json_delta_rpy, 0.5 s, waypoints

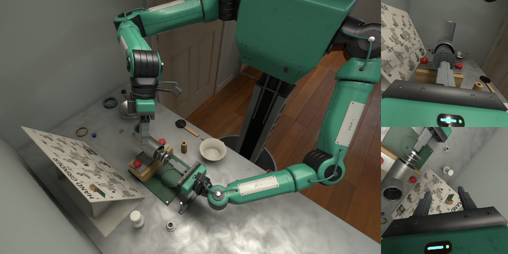R 671 -132 343, 40 22 -89, 50 76 41, 60. L 609 -85 152, 0 -100 0, -100 0 0, 0. Base. Camera 890 218 864, -50 -39 -77, -63 77 2

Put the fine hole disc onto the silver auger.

{"right": {"position": {"x": 0.0, "y": -0.3, "z": 0.0}}, "left": {"position": {"x": 0.6, "y": -50.9, "z": 3.2}, "rotation": {"roll": 0.1, "pitch": 0.1, "yaw": 0.0}}}
